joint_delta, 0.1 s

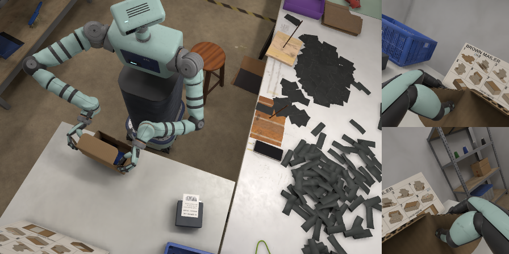R joints 85 58 -93 121 144 99 -21, 592 -125 912, 77 57 -30, 60 -80 0, 0, tips 13 34 103, 18 46 104, 4 47 104. L joints 39 28 -30 114 7 -70 146, 613 85 912, 66 -69 -30, -72 -69 0, 0, tips 13 -35 102, 18 -47 104, 4 -49 105. Torso joints 173. Base. Camera 819 379 1992, -42 -4 -91, -30 95 10

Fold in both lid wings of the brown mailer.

R506469497491493537485501t501501499i500495498m500497498 L501485490497486493505499t501498500i500505499m500504499 B500500500
